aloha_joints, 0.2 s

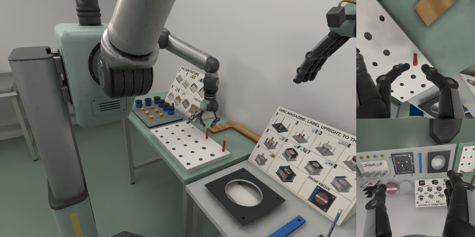R joints -3 144 -3 89 -84 54 2, 402 -539 498, 0 0 -100, 0 100 0, 126, tips 0 -75 145, 23 74 147, 0 74 147, -23 74 147. L joints 93 13 -114 79 -67 7 -67, 573 65 86, 0 0 -100, 71 -70 0, 24, tips 0 22 145, 23 -103 129, 0 -20 147, -23 -102 129. Torso joints 849. Base. Camera -68 -729 622, 45 77 -45, 87 -50 1
[1.630, 0.221, -1.993, 1.376, -1.175, 0.128, -1.178, 0.19, 0.000, 0.022, 0.145, 0.023, -0.103, 0.129, 0.000, -0.020, 0.147, -0.023, -0.102, 0.129, -0.050, 2.516, -0.050, 1.548, -1.464, 0.947, 0.033, 1.00, 0.000, -0.075, 0.145, 0.023, 0.074, 0.147, 0.000, 0.074, 0.147, -0.023, 0.074, 0.147, 0.849, 0.000, 0.000, 0.000]

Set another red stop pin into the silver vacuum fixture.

[1.608, 0.215, -2.002, 1.366, -1.159, 0.114, -1.181, 0.20, 0.000, 0.023, 0.144, 0.023, -0.103, 0.129, 0.000, -0.020, 0.147, -0.023, -0.102, 0.130, -0.051, 2.517, -0.050, 1.548, -1.464, 0.947, 0.033, 1.00, 0.000, -0.075, 0.145, 0.023, 0.074, 0.147, 0.000, 0.074, 0.147, -0.023, 0.074, 0.147, 0.849, 0.000, 0.000, 0.000]
